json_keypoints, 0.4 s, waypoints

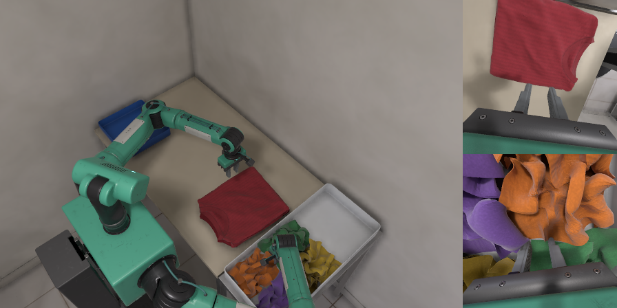R 513 -293 18, 0 1 -100, 1 100 1, 30. L 559 68 254, 0 0 -100, -100 0 0, 30. Base. Camera -27 -627 1543, 39 47 -79, 76 -64 0
{"right": {"points": [513.1, -294.0, 138.4, 512.9, -317.7, 18.1, 513.3, -267.5, 18.7]}, "left": {"points": [559.1, 68.5, 374.0, 534.3, 68.4, 254.0, 584.4, 68.3, 254.1]}, "base": [0.0, 0.0, 0.000]}

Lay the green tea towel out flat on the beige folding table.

{"right": {"points": [513.9, -298.3, 137.5, 513.2, -316.9, 17.4, 513.5, -278.7, 17.6]}, "left": {"points": [559.4, 68.5, 374.0, 534.6, 68.3, 253.9, 584.7, 68.2, 254.0]}, "base": [0.2, 0.0, 0.000]}
